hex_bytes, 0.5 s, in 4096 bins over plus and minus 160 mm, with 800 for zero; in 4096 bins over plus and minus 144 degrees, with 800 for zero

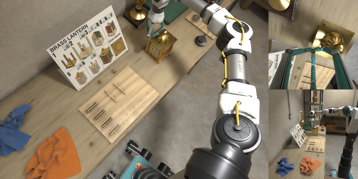R 172 866 685, -1 100 0, 58 0 -82, 13, tips 0 -13 199, 10 5 199, -13 7 199. Base. Camera 1808, 8 93 37, 100 -9 0

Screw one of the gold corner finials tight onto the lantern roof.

8008197FF801801B79FFF8008008008018117FF7F97EE800800800800
